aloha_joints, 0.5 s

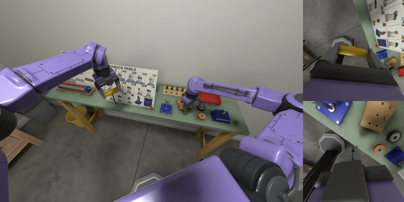R joints 131 79 36 114 -63 -88 42, 433 -386 126, 1 0 -100, 27 -96 0, 8. L joints 116 9 65 64 90 103 36, 582 39 286, 0 1 -100, 36 -93 -1, 83. Torso joints 837. Base. Camera 122 -28 689, 61 -22 -76, -35 -94 0
[2.024, 0.162, 1.139, 1.109, 1.562, 1.794, 0.633, 0.88, 2.288, 1.377, 0.627, 1.987, -1.100, -1.544, 0.727, 0.08, 0.837, 0.000, 0.000, 0.000]

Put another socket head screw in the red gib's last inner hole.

[2.027, 0.162, 1.139, 1.110, 1.562, 1.795, 0.633, 0.78, 2.212, 1.197, 0.780, 2.020, -0.986, -1.565, 0.009, 0.00, 0.836, 0.000, 0.000, 0.000]
